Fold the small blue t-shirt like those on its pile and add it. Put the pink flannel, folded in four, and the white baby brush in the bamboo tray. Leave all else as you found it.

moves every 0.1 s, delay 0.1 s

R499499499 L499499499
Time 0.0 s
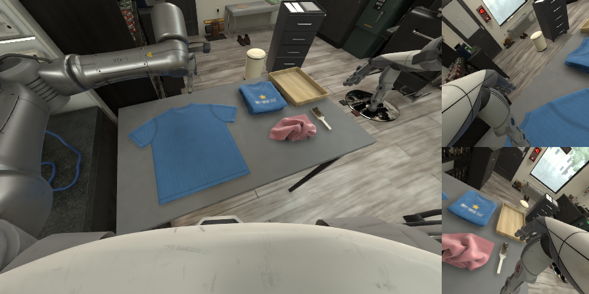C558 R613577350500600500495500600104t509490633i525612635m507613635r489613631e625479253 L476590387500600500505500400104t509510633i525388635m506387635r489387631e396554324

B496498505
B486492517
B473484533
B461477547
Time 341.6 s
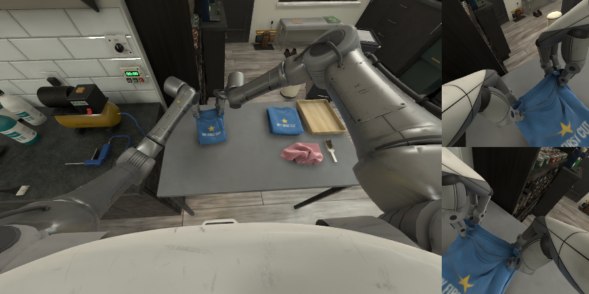C558 R501650405484596477471517594004t516535635i526554636m506557636r489553632e571548342 L474650400522595480499479402002t516465636i521448635m507445637r489449631e430618305

R502483488503500501500t504535486 L501484489503500500500t505464485
R502486490502500501500t504535486 L501487491503500500500t505464485
R501491492501500501500t504535486 L501490493t505464485
R501495494t504535486 L501494496t505464485
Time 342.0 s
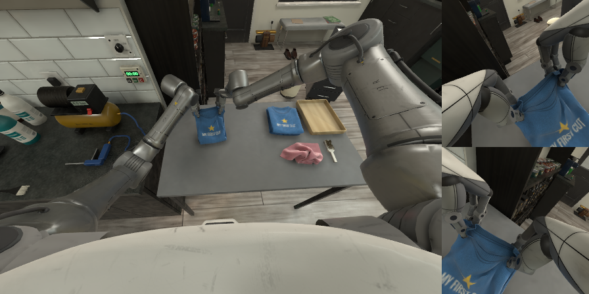C558 R502644401483597482471512595004t516535635i526554636m506557636r489553632e580545341 L474644396522596484499484401002t516465636i521448635m507445637r489449631e427620303

Rt504535486 L500498498t505464486
Rt504535486 Lt505464486
Rt504535486 Lt505464485
Rt504535486 Lt505464485
Rt504535486 Lt505464485
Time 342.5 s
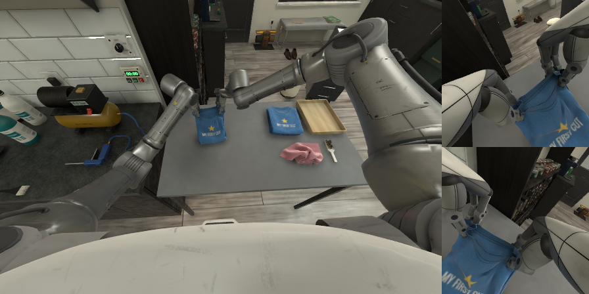C558 R502643401482597482471512595004t516535635i526554636m506557636r489553632e581545340 L474643395522596484499484401002t516465636i521448635m507445637r489449631e427620302

R500500499t504535486 Lt505464485
Rt504535486 Lt505464485
Rt504535486 Lt505464485
R501499499t504535486 Lt505464485
Rt504535486 Lt505464485
Rt504535486 Lt505464485
Rt504535486 Lt505464485
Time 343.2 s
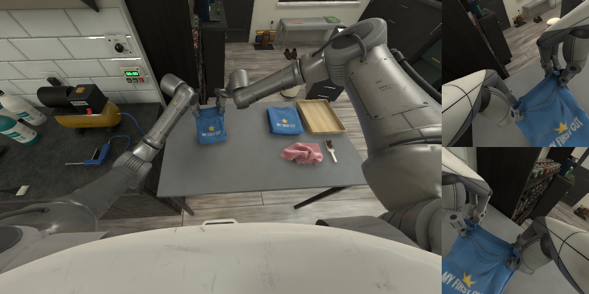C558 R502643401482597482471512595004t516535635i526554636m506557636r489553632e581545340 L474643395522596484499484401002t516465636i521448635m507445637r489449631e427620302

R500498497t504535486 L500498498501500500500t505464485
R500494495501500500500t504535486e499496500 L500495495t505464485
R501490492502500501500t504535486 L501490492502500500500t505464485
R502485488503500501500t504535486 L501486489503500500500t505464485
R503483484503500501500t504535486 L502483486503500500500t505464485
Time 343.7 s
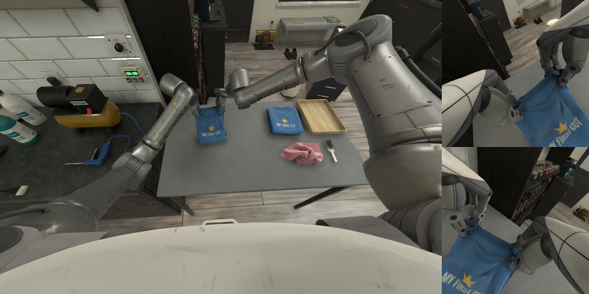C558 R502642400482597483471511595004t516535635i526554636m506557636r489553632e583544340 L474642394522596485499485401002t516465636i521448635m507445637r489449631e427621301

R503482481503500501500t504535486 L503482483503500500500t505464485
R503481480503500501500t504535486 L503481481503501500500t505464485
R504481479503500501500t504535486 L502482480503501500500t505464485
R503482478503500502500t504535486 L502482479503500500500t505464485
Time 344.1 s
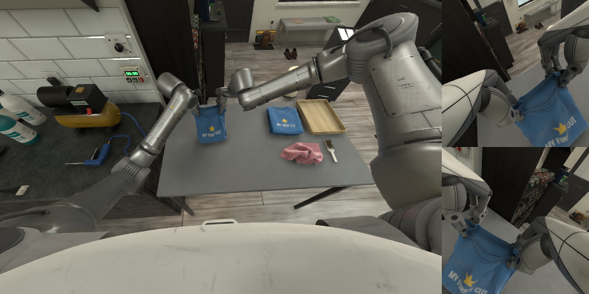C558 R503634393481597488471506596004t516536635i526554636m506557636r489553632e591542338 L475634388522597490499490400002t516465636i521448635m507445637r489449631e425623298

R503483477503499502500t504534486e515495494 L503484478503500500500t505464485
R503483477503499501500t504534486 L503484478503500500500t505464485
R503483477503500501500t504534486 L503484479503501500500t505464485
R503483477502502500500t504534486 L502484479503501500500t505464485
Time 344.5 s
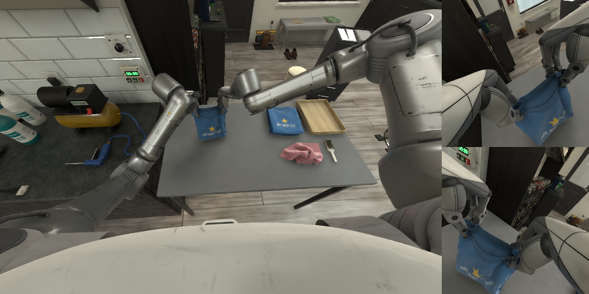C558 R504626384479597494471500596004t516536635i526554636m506557636r489553632e599540335 L477627380522597496499496400002t516465636i521448635m507445637r489449631e424626295

R504482479501503500500t504534486 L503482481501502500500t505464485
R504481479500503500500t504534486 L503480482500504500500t505464485
R503481479499504500500t504534486 L503479483499505500500t505464485
R503482480499505500500t504534486e502485497 L503480484499505500500t505464485
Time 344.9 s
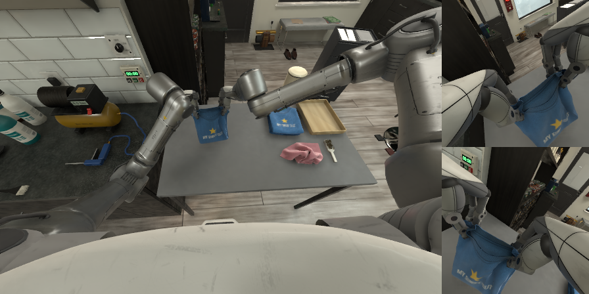C558 R506619376478597497474497597004t516536635i526554636m506557636r489553632e604537332 L478620372522598498496499400002t516465636i521448635m507445637r489449631e424627294

R503482482499505500500t504534486 L503481487499506500500t505464485
R503484485500505500500t504534486 L503483489500506500500t505464485
R503488488500504499500t504534486 L502486492500505500500t505464485
R501492492500503499500t504534486 L501490495500504500500t505464485
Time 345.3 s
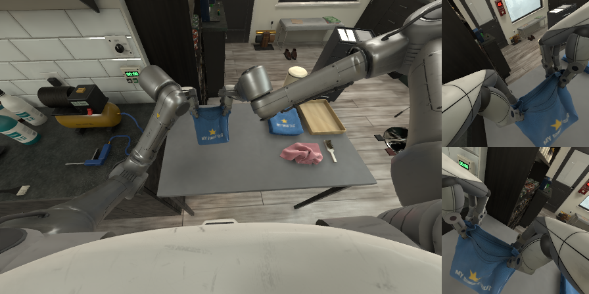C558 R507613369477597498482498598004t516536635i526554636m506557636r489553632e606532331 L479613367522598496488498401002t516465636i521448635m507445637r489449631e423625296

R500496496t504534486 L500494497t505464485
Rt504534486 Lt505464485
R500499499t504534486 L500499499t505464485
Rt504534486 Lt505464485
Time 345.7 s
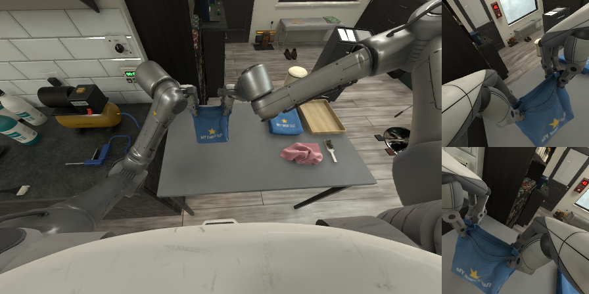C558 R508611367478597499484498599004t516536635i526554636m506557636r489553632e606531330 L479611365521598495485499401002t516465636i521448635m507445637r489449631e423624297

Rt504534486 Lt505464485
Rt504534486 Lt505464485
R499499499t504534486 Lt505464485
Rt504534486 Lt505464485
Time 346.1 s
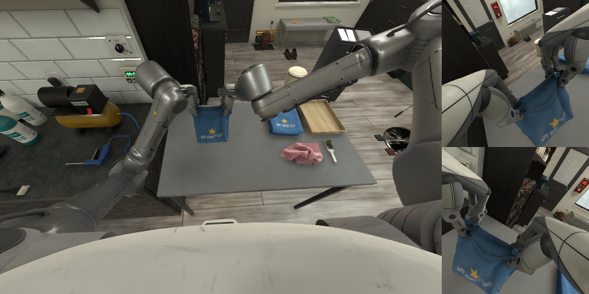C558 R508611367478598498484498599004t516536635i526554636m506557636r489553632e606531330 L480611365521598495485498401002t516465636i521448635m507445637r489449631e423624297

Rt504534486 Lt505464485
Rt504534486 Lt505464485
Rt504534486 Lt505464485
Rt504534486 Lt505464485
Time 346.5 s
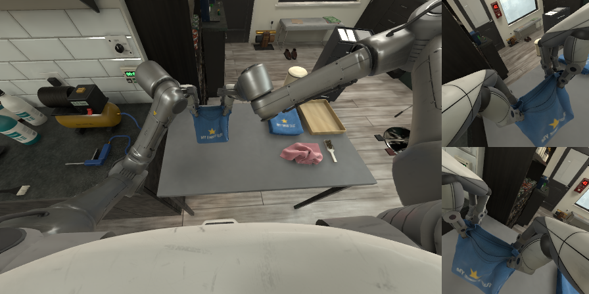C558 R508611367478598498484498599004t516536635i526554636m506557636r489553632e606531330 L480611365521598495485498401002t516465636i521448635m507445637r489449631e423624297

Rt504534486 Lt505464485 B500497500
Rt504534486 Lt505464485 B500491500
Rt504534486 Lt505464485 B501481500
Rt504534486 Lt505464485 B501471500
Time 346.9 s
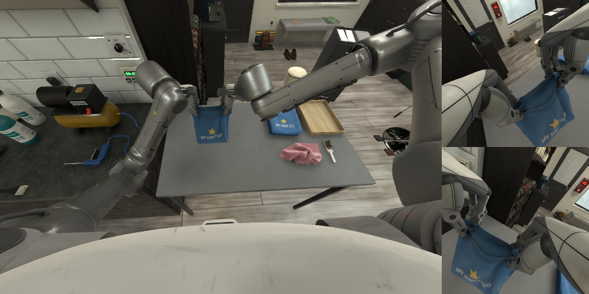C558 R508611367478598498484498599004t516536635i526554636m506557636r489553632e607531331 L480611365522597495485498401002t516465636i521448635m507445637r489449631e424624297

Rt504534486 Lt505464485 B501461500
Rt504534486 Lt505464485 B502453500
Rt504534486 Lt505464485 B502446501
Rt504534486 Lt505464485 B502440501
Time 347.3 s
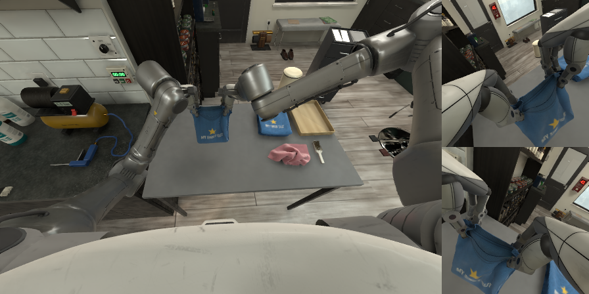C558 R508611367478598499484498599004t516536635i526554636m506557636r489553632e604531330 L480611365522598495485498401002t516465636i521448635m507445637r489449631e421624297

Rt504534486 Lt505464485 B503436500
Rt504534486 Lt505464485 B503432500
Rt504534486 Lt505464485 B503430500
Rt504534486 Lt505464485 B503428501
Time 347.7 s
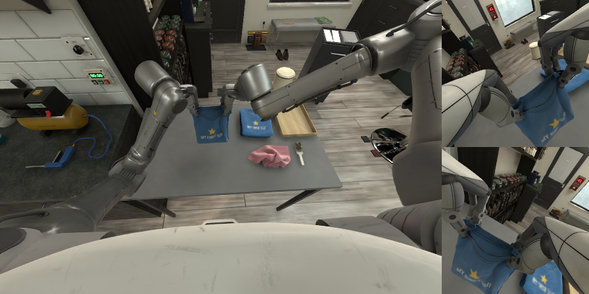C558 R508611367478598498484498599004t516536635i526554636m506557636r489553632e602531330 L480611365522598495485498401002t516465636i521448635m507445637r489449631e420624297

Rt504534486 Lt505464485 B503430501
Rt504534486 Lt505464485 B502433500
Rt504534486 Lt505464485 B502436500
Rt504534486 Lt505464485 B502441500
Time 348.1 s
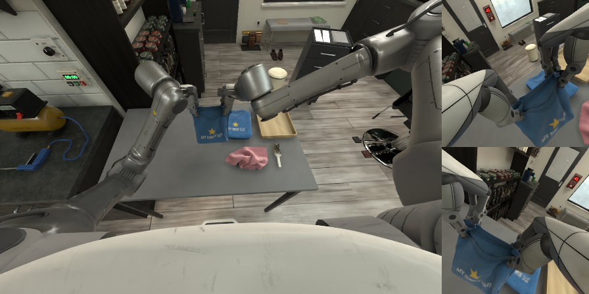C558 R507611367478597498484498599004t516536635i526554636m506557636r489553632e602531330 L479611365521598495485498401002t516465636i521448635m507445637r489449631e419624297

Rt504534486 Lt505464485 B502448500
Rt504534486 Lt505464485 B502456500
Rt504534486 L497499499500500499500t505464485 B502464500
Rt504534486 Lt505464485 B501473500
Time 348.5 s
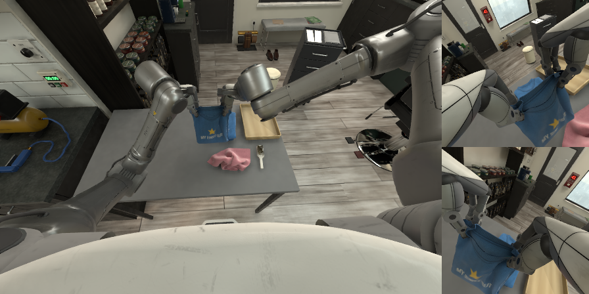C558 R507611367478597498484498599004t516536635i526554636m506557636r489553632e602531330 L479611365521598495485498401002t516465636i521448635m507445637r489449631e420624297

Rt504534486 Lt505464485 B500483500
Rt504534486 Lt505464485
Rt504534486 Lt505464485
Rt504534486 Lt505464485
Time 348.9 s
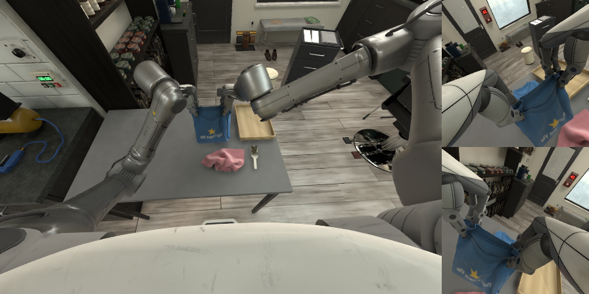C558 R507611367478597498484498599004t516536635i526554636m506557636r489553632e604531331 L479610365522597495485498401002t516465636i521448635m507445637r489449631e422624297

Rt504534486 L499500499t505464485
Rt504534486 Lt505464485
Rt504534486 Lt505464485
Rt504534486 Lt505464485
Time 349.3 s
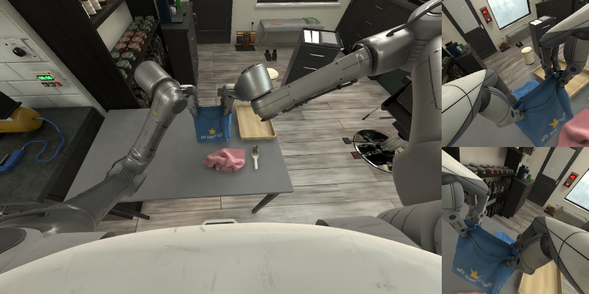C558 R508611367478598498484498599004t516536635i526554636m506557636r489553632e606531330 L480611365522597495485498401002t516465636i521448635m507445637r489449631e423624297

Rt504534486 Lt505464485
Rt504534486 Lt505464485
Rt504534486 L499499499t505464485
Rt504534486 Lt505464485
